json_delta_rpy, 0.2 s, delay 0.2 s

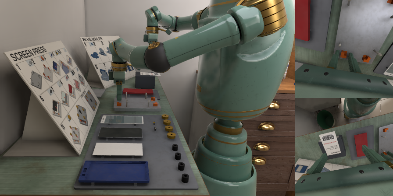R 340 -300 182, 0 0 -100, 0 100 0, 110. L 492 -57 32, 0 0 -100, -5 100 0, 29. Base. Camera 429 876 334, -6 -95 -31, -100 5 5

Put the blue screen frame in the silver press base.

{"left": {"position": {"x": 1.1, "y": 17.5, "z": 22.1}, "grip": 0.30}}
